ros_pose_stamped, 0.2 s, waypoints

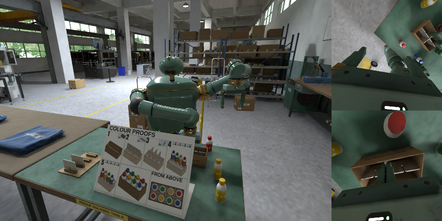R 524 7 920, 0 1 -100, -49 -87 -1, 2. L 448 274 1147, 0 0 -100, 0 -100 0, 110. Base. Camera 1319 -252 1432, -94 16 -31, 17 99 -1
right_pose: {position: {x: 0.5242, y: 0.0074, z: 0.9195}, orientation: {x: -0.968, y: 0.252, z: 0.002, w: 0.003}}
right_gripper: {position: 0.0021}
left_pose: {position: {x: 0.4476, y: 0.2743, z: 1.1470}, orientation: {x: -1.000, y: 0.000, z: 0.002, w: 0.000}}
left_gripper: {position: 0.1100}
base: {forward: 0.0000, left: 0.0000, turn_left: 0.000}

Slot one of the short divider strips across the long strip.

right_pose: {position: {x: 0.5243, y: 0.0071, z: 0.9166}, orientation: {x: -0.968, y: 0.252, z: 0.002, w: 0.004}}
right_gripper: {position: 0.0039}
left_pose: {position: {x: 0.4475, y: 0.2743, z: 1.1471}, orientation: {x: -1.000, y: 0.000, z: 0.002, w: 0.000}}
